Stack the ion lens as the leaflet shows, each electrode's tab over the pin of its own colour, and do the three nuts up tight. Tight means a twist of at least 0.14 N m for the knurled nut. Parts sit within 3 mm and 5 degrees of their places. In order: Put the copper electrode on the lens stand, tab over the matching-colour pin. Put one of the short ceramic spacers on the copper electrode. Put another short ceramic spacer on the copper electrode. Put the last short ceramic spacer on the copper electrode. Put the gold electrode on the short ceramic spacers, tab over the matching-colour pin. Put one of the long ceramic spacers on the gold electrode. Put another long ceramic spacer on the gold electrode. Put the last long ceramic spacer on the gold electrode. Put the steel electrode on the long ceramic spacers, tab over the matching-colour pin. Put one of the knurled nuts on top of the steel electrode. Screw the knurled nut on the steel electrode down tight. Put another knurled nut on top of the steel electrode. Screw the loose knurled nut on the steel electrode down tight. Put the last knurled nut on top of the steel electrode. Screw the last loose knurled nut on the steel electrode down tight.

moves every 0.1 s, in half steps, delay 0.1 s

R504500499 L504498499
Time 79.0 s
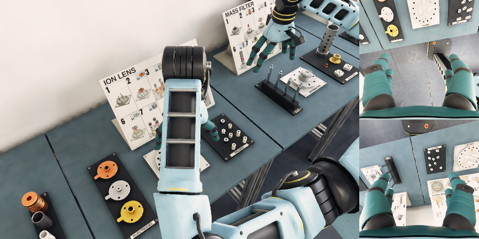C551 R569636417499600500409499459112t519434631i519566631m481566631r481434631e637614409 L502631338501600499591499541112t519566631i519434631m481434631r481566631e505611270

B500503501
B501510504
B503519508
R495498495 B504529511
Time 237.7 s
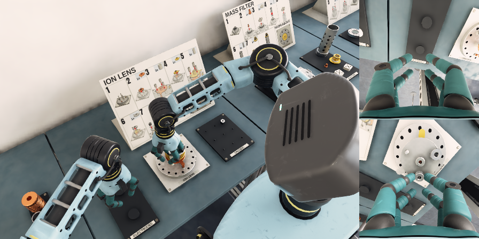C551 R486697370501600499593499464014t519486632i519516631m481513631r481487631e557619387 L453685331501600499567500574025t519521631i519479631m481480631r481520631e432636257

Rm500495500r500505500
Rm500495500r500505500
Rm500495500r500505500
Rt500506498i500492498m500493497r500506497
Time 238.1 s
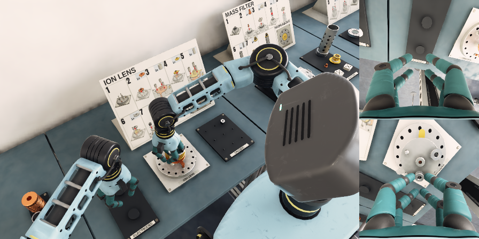C551 R486697370501600499593499464016t519485632i519517631m481508631r481492631e557619387 L453685331501600499567500574025t519521631i519479631m481480631r481520631e432636257

Rt500516493i500477490m500480488r500520488
Rt500524487i500465480m500468477r500531477
Rt500526485i500463476m500466473r500534474
Rt500526485
R504498499500502502500
R502498500500512502500t500525486
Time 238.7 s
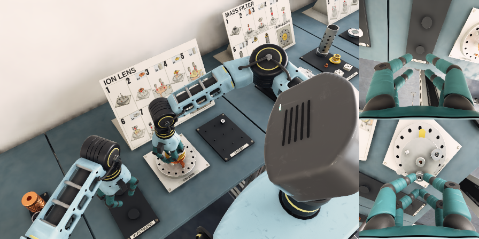C551 R485697370501600499593499464010t519488630i519514631m481505630r481495630e557619387 L453685331501600499567500574025t519521631i519479631m481480631r481520631e432636257

R500498500500522500500i500463475
R499498502500530500500
R499498502500534500500
R499498502500534500500
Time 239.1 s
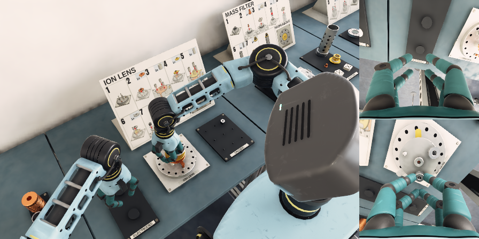C551 R485698370501600499588499453010t518488630i519514631m481505630r481495630e556619387 L453685331501600499567500574025t519521631i519479631m481480631r481520631e432636257

R499498502500534500500
hold
hold
R502498500502506501500
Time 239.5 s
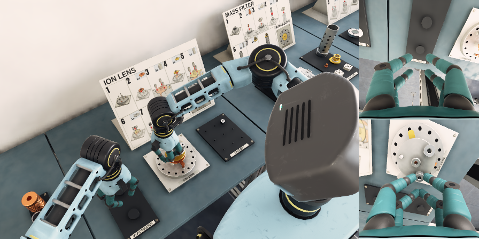C551 R485698371501600499579498439010t518488630i519514631m481505630r481495630e556619386 L453685331501600499567500574025t519521631i519479631m481480631r481520631e432636257

hold
hold
R502498500500500500500
hold
hold
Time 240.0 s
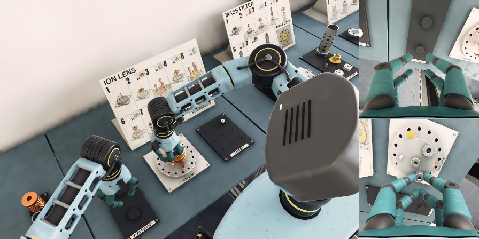C551 R485698371501600500578499438010t518488630i519514631m481505630r481495630e556618386 L453685331501600499567500574025t519521631i519479631m481480631r481520631e432636257

hold
R502498500500512500500
R500498502500524500500
R499498502500534500500
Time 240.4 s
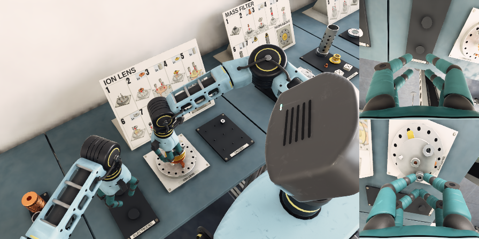C551 R485698371501600499578499437010t518488630i519514631m481505630r481495630e556619386 L453685331501600499567500574025t519521631i519479631m481480631r481520631e432636257

R499498502500534500500
R500498502500526502500
hold
R502498500
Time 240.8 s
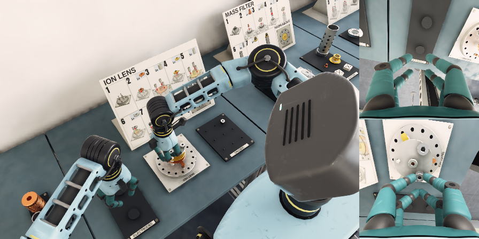C551 R484698372501600499565499424010t518488630i519514631m481505630r481495630e555618386 L453685331501600499567500574025t519521631i519479631m481480631r481520631e432636257

hold
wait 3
R500498500500514500500
R499498502500528500500
R499498504500538500500
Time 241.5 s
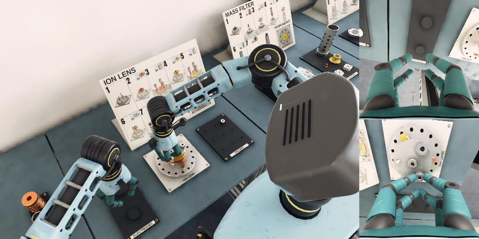C551 R484698372500600499563499422010t518488630i519514631m481505630r481495630e555618386 L453685331501600499567500574025t519521631i519479631m481480631r481520631e432636257

R499498504500540500500
R499498504500542500500
R499498504500540500500e494492493
R500498502500530500500i499463475
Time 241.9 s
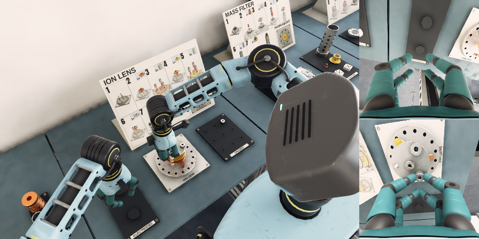C551 R484698372500600499545499411010t518488630i519514631m481505630r481495630e555618385 L453685331501600499567500574025t519521631i519479631m481480631r481520631e432636257

Ri499463475
Rt501524487i499463475
Ri499463475
Ri499463475
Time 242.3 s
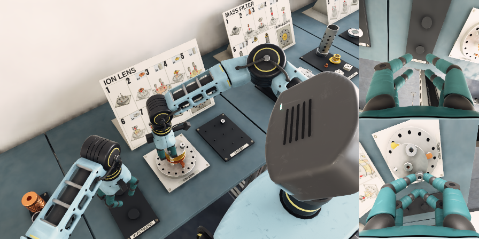C551 R483698373500600499534499406010t518488630i519514631m481505630r481495630e554617385 L453685331501600499567500574025t519521631i519479631m481480631r481520631e432636257

Ri499463475
R502498500500504500500i498463475
R502498500500508500500i498463475
R500498500500512500500i498463475
R500498500502514500500i498463475
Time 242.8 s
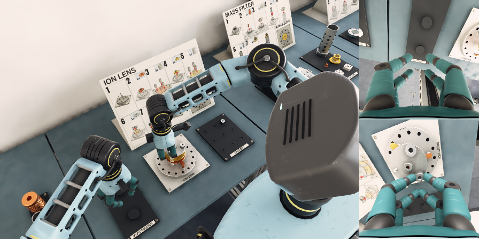C551 R483698373500600499532499405010t518488630i519514631m481505630r481495630e554617385 L453685331501600499567500574025t519521631i519479631m481480631r481520631e432636257

R500498500502514500500i498463475
R502498500i498463474
Ri498463474
Ri498463474
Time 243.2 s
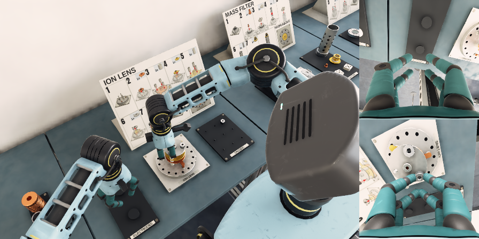C551 R483698373500600499526499403010t518488630i519514631m481505630r481495630e554616384 L453685331501600499567500574025t519521631i519479631m481480631r481520631e432636257

Ri498463475
Ri498463475
Rt501519491i498470483m500473482r500526482
Rt500507497i499489495m500490495r500510495
Rt500499500i500501500m500501500r500499500
Rt500497500i500503500m500503500r500497500
Rt500495500i500505500m500505500r500495500
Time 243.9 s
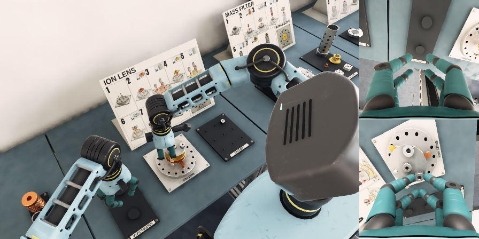C551 R483697373500600499525499403013t517486631i519516631m481506630r481493630e554616384 L453685331501600499567500574025t519521631i519479631m481480631r481520631e432636257

Rt501490500i500510500m500514500r500487500
Rt501491500i500508500r500487501
Rt501496500i500502500
Ri500499500m500506500
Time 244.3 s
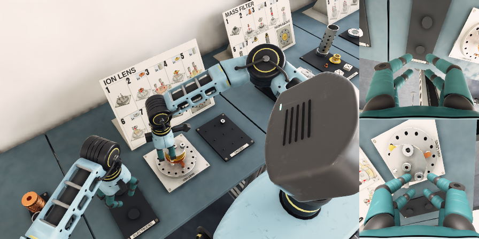C551 R483697373500600499525499403031t518477631i519524631m481518631r481482631e554616384 L453685331501600499567500574025t519521631i519479631m481480631r481520631e432636257

Rr500497500
R504496501
R507480504r500499500
R518462514500496502500
R542460537500486502500
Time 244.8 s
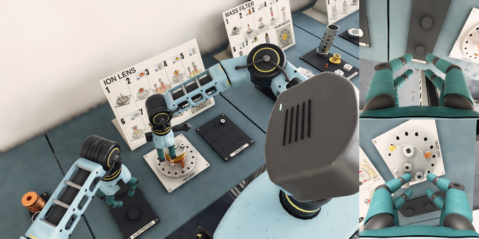C551 R483697373500600499525499403028t518478631i519522631m481522631r481478631e554616384 L453685331501600499567500574025t519521631i519479631m481480631r481520631e432636257

R570470559500472500500
R599490583498454500500
R616508597498440499500
R624524603500428498500
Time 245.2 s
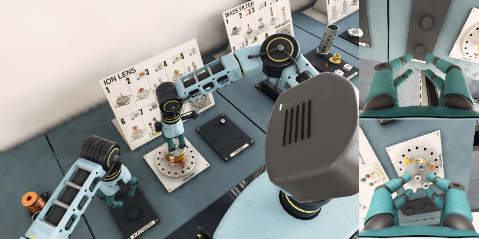C551 R492692381500600499537500407028t518478631i519522631m481522631r481478631e565612390 L453685331501600500567500574025t519521631i519479631m481480631r481520631e432636257

R628536603500422498500
R630544602500418498500e613526534
R630546602500420498500
R628546601502426500500
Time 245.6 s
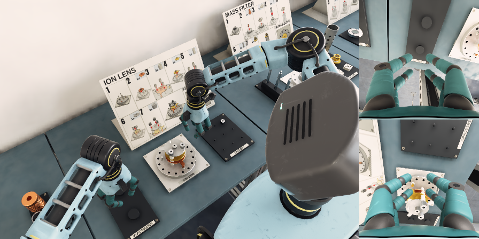C551 R512697399500600499572499431028t518478631i519522631m481522631r481478631e585615398 L453685331501600500567500574025t519521631i519479631m481480631r481520631e432636257

R620546596502434500500
R603548584502448500500
R580550567501460498500
R554552544501476498500e532538503
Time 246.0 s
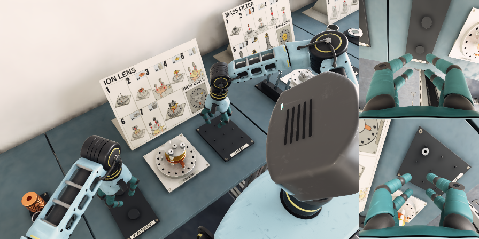C551 R531704415500600499593500463028t518478631i519522631m481522631r481478631e602621400 L453685331501600500567500574025t519521631i519479631m481480631r481520631e432636257

R531548525e511534503
R515532511e505526503
hold
hold
